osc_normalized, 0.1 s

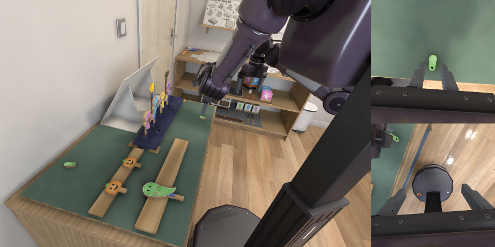R 374 -37 1039, 0 0 -100, 0 -100 0, 110. L 502 105 857, 5 8 -100, 84 -54 0, 30. Base. Camera -296 553 1383, 75 -33 -57, -33 -94 11

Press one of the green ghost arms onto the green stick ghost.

[0.000, 0.000, 0.000, 0.000, 0.000, 0.000, -1.00, -0.014, -0.017, -0.033, -0.035, 0.021, 0.001, 0.46, 0.000, 0.000, 0.000]
